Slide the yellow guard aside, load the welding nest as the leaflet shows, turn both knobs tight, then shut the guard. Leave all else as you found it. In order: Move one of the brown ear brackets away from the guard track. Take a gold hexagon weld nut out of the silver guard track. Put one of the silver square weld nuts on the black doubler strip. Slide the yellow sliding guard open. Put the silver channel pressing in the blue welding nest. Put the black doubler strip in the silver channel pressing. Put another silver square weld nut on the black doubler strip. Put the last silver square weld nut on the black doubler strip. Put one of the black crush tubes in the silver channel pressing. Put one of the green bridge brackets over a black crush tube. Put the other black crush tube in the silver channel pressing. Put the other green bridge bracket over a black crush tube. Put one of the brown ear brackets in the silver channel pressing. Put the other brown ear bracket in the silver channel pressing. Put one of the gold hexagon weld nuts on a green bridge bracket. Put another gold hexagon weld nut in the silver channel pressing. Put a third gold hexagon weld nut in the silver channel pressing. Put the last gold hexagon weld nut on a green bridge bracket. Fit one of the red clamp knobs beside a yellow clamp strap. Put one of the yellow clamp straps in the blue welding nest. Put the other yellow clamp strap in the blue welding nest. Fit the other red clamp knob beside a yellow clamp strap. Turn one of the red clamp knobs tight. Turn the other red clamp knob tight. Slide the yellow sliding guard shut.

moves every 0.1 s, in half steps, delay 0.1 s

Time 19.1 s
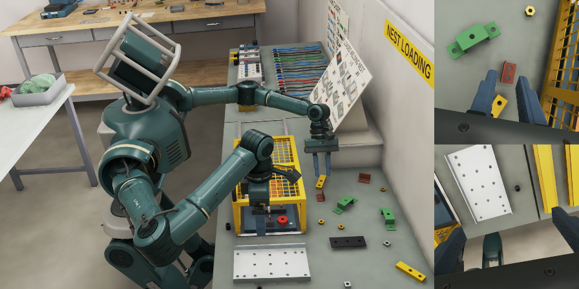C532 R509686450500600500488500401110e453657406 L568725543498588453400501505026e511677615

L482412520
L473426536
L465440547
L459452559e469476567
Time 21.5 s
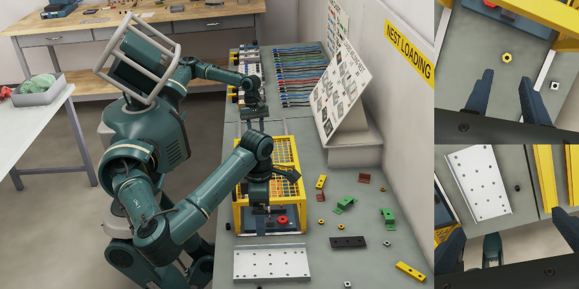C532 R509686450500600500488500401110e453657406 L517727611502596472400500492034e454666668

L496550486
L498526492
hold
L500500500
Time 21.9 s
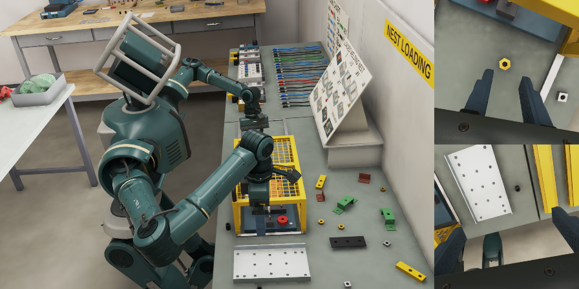C532 R509686450500600500488500401110e453657406 L516736609502596472400500492034e456667667

hold
L500500500498498500500
L502508496496494500500
L502516492492488498500
L504526490486480498500
L504532490482476498500
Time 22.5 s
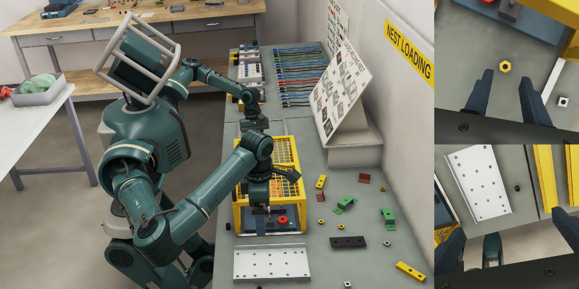C532 R509686450500600500488500401110e453657406 L517737608504595470401500488034e455667667

L504538490486480498500
L504538488490484498500
L504532488
L504524490
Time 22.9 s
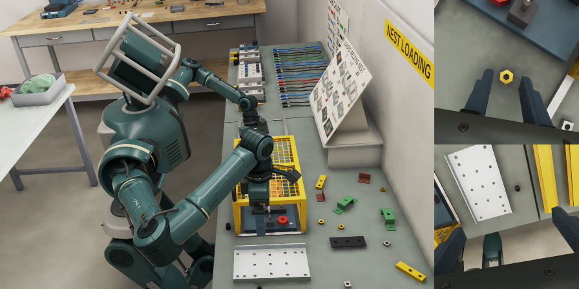C532 R509686450500600500488500401110e453657406 L518745605511592461404500473034e455668668

hold
L500504498
L500500500
hold
L500500500498500500494
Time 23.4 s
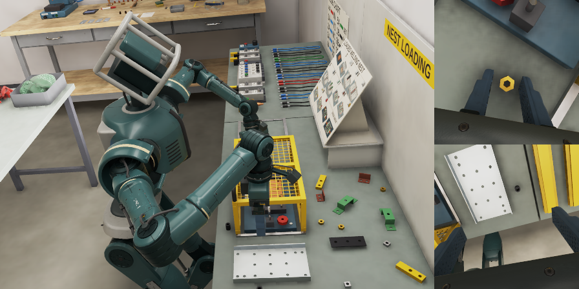C532 R509686450500600500488500401110e453657406 L518748604511591461404500472034e456669667

hold
L498500500500500500494
L500500500500500500494
L500500500500500500494
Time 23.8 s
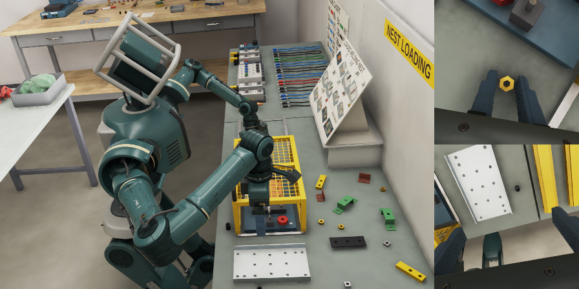C532 R509686450500600500488500401110e453657406 L518748604511591460404500472022e456669667

L500500500500500500494
L500500500500500500494
L500500500
L500500500500500500494
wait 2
L498482506
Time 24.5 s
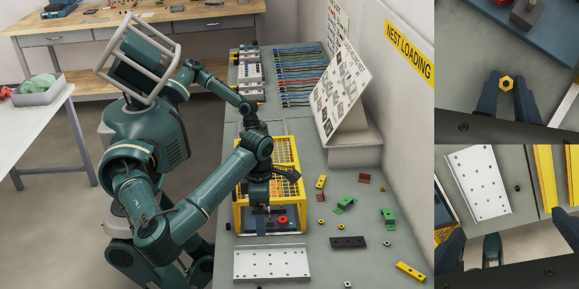C532 R509686450500600500488500401110e453657406 L518748604511591460404500472019e456669667

L496462512
L496436518
L498422522502502500500
L500412520
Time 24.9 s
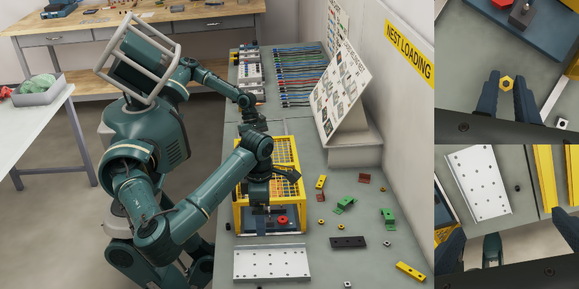C532 R509686450500600500488500401110e453657406 L517738607512591461404500472019e452667668

L504412514500500502500
L506410508
L506408506
L508410504
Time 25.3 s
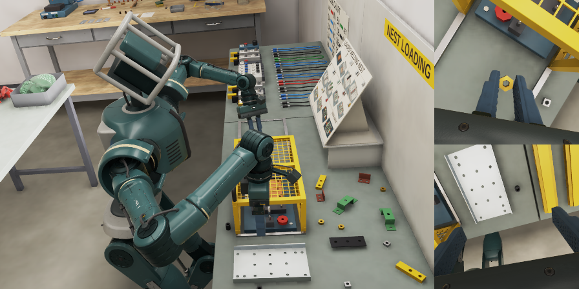C532 R509686450500600500488500401110e453657406 L518720610511591461404500472019e447664669

L510416500500502500500
L518434480500506500500
L527454458500508500500
Re500500502 L537480439500512500500e576504481
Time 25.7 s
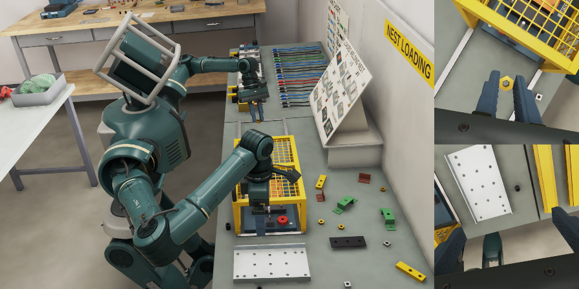C532 R509686450500600500488500401110e453657406 L521704608510591461403500475019e450664668

L543496427500512500500
L545500421500514500500
L545502419500514500500
L545500419498514498500e585500458
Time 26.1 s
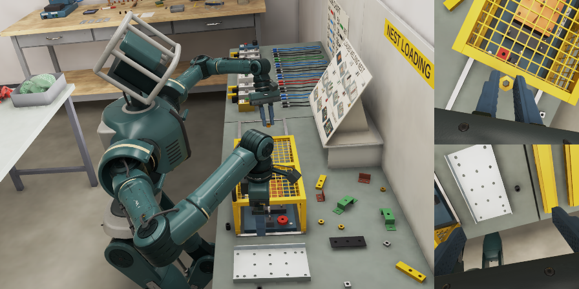C532 R509686450500600500488500401110e453657406 L528702595506592460401499483019e468665663

L546500419498514498500
L545498419500514500500
L546498419500514500500
L546496417500514498500e571496435
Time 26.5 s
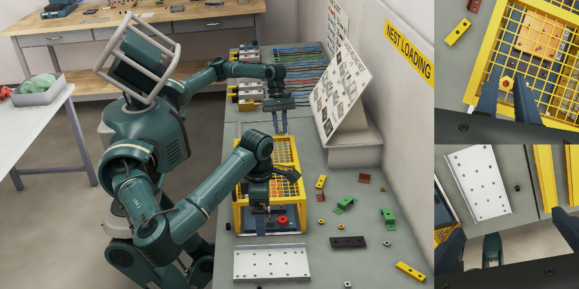C532 R509686450500600500488500401110e453657406 L539702576501591460400499495019e486665653

L544496417500514498500
L544498419500514500500
L543500421500514500500
Re500502500 L541502421498514500500e549494421
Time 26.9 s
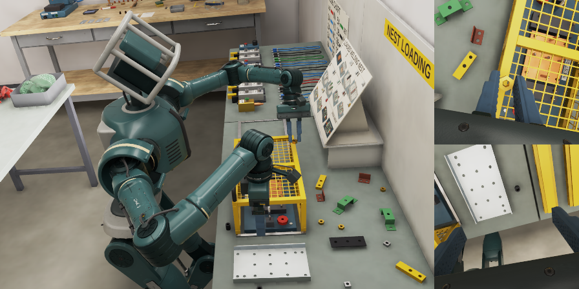C532 R509686450500600500488500401110e453657406 L549702559497591460400499505019e500665638

L540506419498512498500
L537518421500508498500
L535528423
L533536425
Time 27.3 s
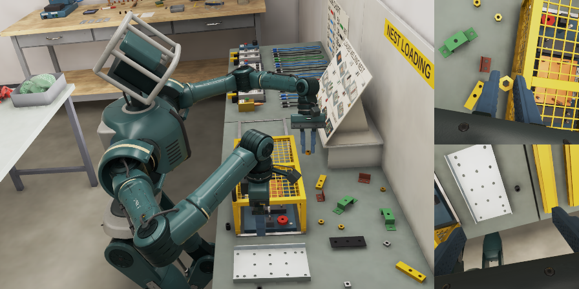C532 R509686450500600500488500401110e453657406 L557704542494591460401499513019e510664621

L531540427
L525552438
L519564450
L513580464e503532462
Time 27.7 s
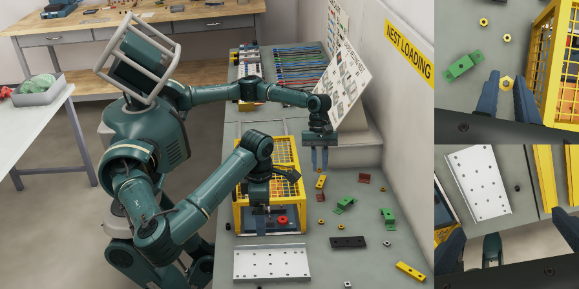C532 R509686450500600500488500401110e453657406 L563713528494591460401499513019e514668605

L506590474
L504592480
L502586484
L502572488
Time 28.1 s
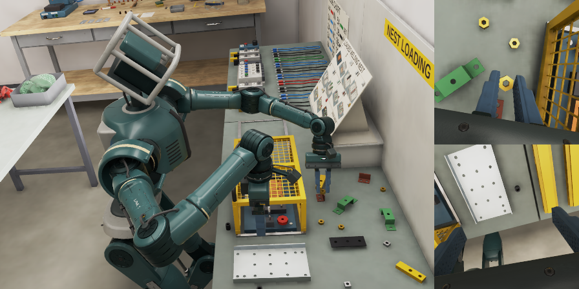C532 R509686450500600500488500401110e453657406 L564729523494591460401499513019e514676598

L500554492
L502528498
L500510500
hold
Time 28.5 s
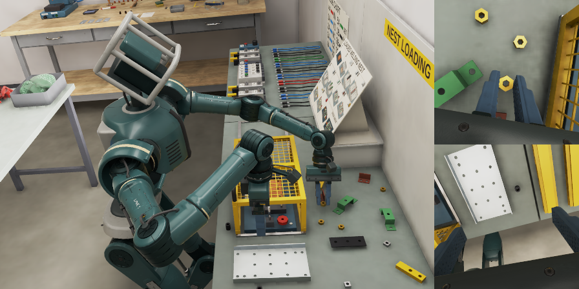C532 R509686450500600500488500401110e453657406 L565741521494591460401499513019e514682594

hold
L502512500
L502524500498500500500
L502530500
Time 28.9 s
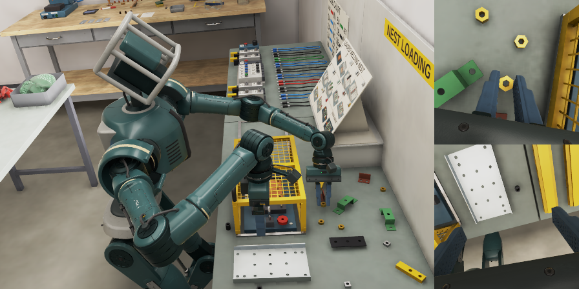C532 R509686450500600500488500401110e453657406 L565743521494591460401499513019e513682594

L504528502
L502518500e500502496
hold
hold
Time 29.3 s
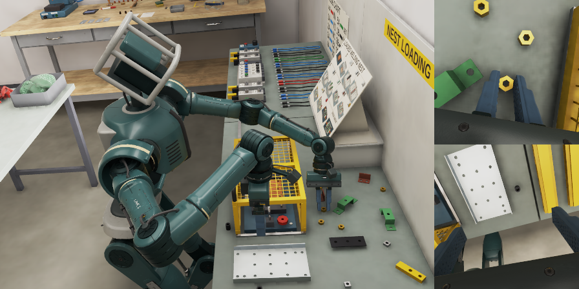C532 R509686450500600500488500401110e453657406 L565748521494591459401500513019e513685593

L500498500500498500500
hold
hold
L502500500500500500514
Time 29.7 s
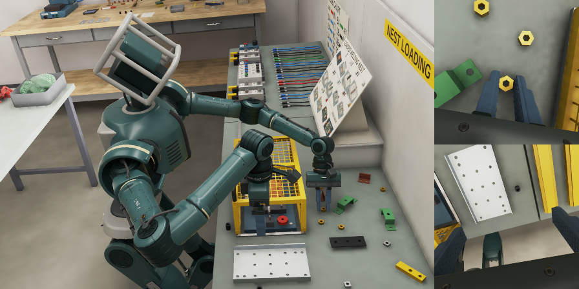C532 R509686450500600500488500401110e453657406 L565747521495591459401500512019e513685593

L502500500500500500509
hold
hold
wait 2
R498500504500504502500 L500482502
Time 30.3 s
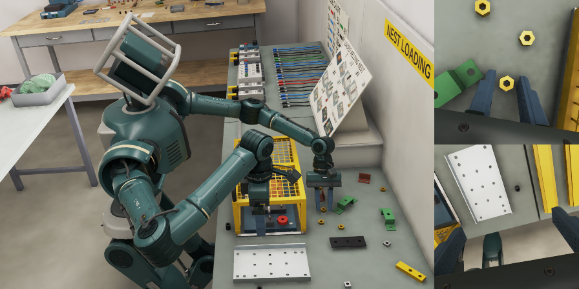C532 R509686450500600500488500401110e453657406 L565747521495591459401500512028e513685593

R496500510502510502494 L500460506
R494500518502516502500 L500434512
R490500524502520504490 L498420516
R490500526502522504500 L500408518
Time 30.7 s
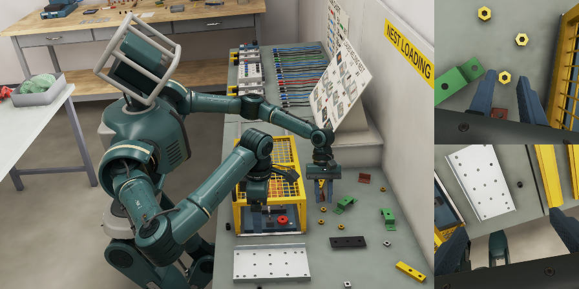C532 R508686452499600501480501402100e454657407 L565738523495591459401500512028e514681596

R490502526502522504496 L502408518e504452524
R489502528502522504500 L500410520
R489502528504520504496 L496416522
R489500528504522504500 L487428538
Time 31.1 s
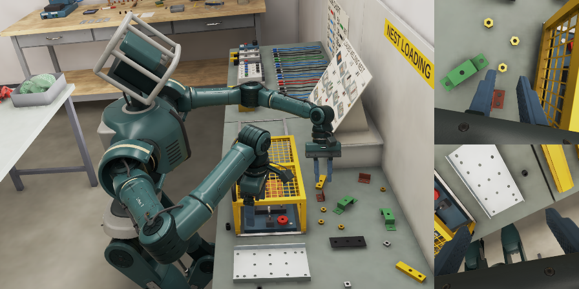C532 R506686457496600502467501406095e456656408 L565721526495591459401500512028e515672602

R489498528504522504496 L479440552
R489498528502522506500 L471454567e483478576
R490500526502522506496 L465464573
R490502526502522504500 L463470577
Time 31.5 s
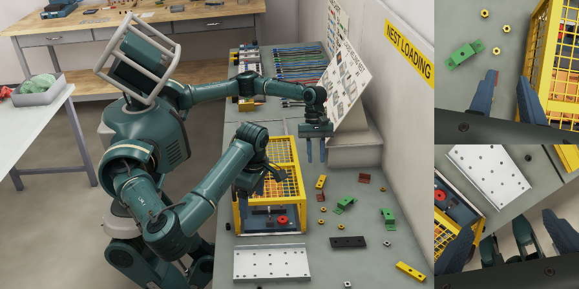C532 R504686464493600506450501413084e458656409 L560707538495591459401500512028e513666613

R490502526504520504496 L461472577
R490500526504520504500 L455478575502498500500
R488500526502522504496 L445486573504496500500
R490500526502522504500 L439496571506496502500e453492571
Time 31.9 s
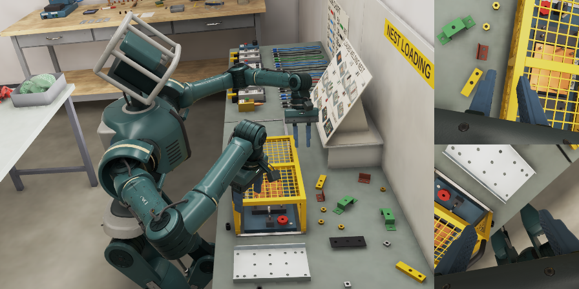C532 R501687469491599509438502422076e460655409 L551702554496591460401501511028e506665630

R489500528504522504496 L437500571508494502500
R491502528504522504500 L437502571508494500500
R491502528502522504497 L437502569508494500500
R491504532502522504500e508490506 L435502571506494502500
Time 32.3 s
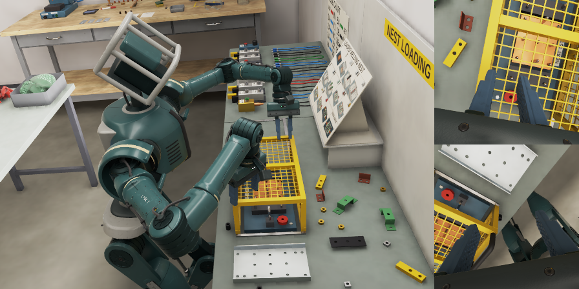C532 R499687474490599512426501433068e461655410 L538701569498593464400500506028e495664645

R493504534504522504497 L433502571506494502500
R493504534506522502500 L433500571508494500500
R491506534506522502497 L435498567508494500500e425492549
R491508534506520502500 L437500569508494502500
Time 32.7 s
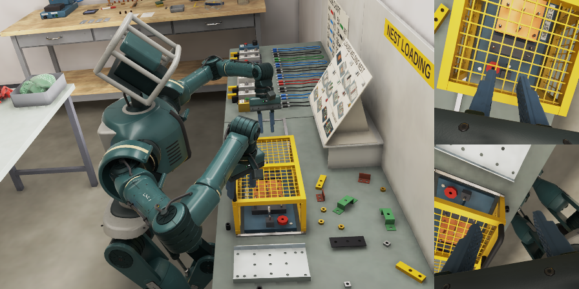C532 R498687481490598516417501444065e463654412 L525702581499595468400500502028e480664657

R493510536506520502497 L439500571506494502500
R493510538506522502500 L437502571506494500500
R493508538506522502500 L435502571508492500500
R493508538506522500500 L433502569508492502500
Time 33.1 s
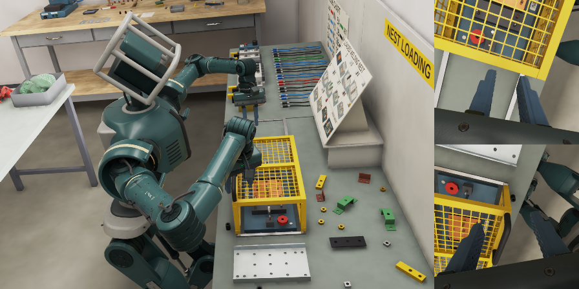C532 R496689488491597521409501458059e465653413 L512701596501596472400500497028e462663665

R495510538504522500495 L437504567506494502500
R495510538504522502500 L443514561506496500500
R495510536506522502497 L449530551506496500500
R495508536506522502500 L459554537e426506501
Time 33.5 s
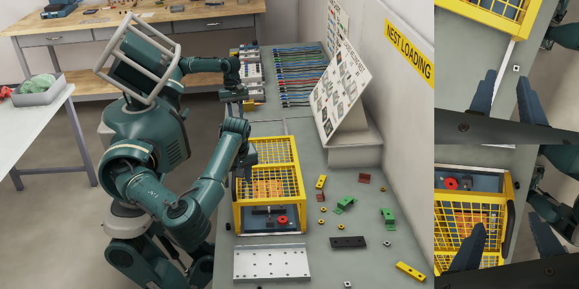C532 R495691496494597525404501473054e468653415 L499703609502597477400500492028e441664669

R495508536506522500500 L467572527
R495508538506522500500 L474582520
R493508536506522502495e514490512 L476584512
R493508536506520502500 L482588500e488496500
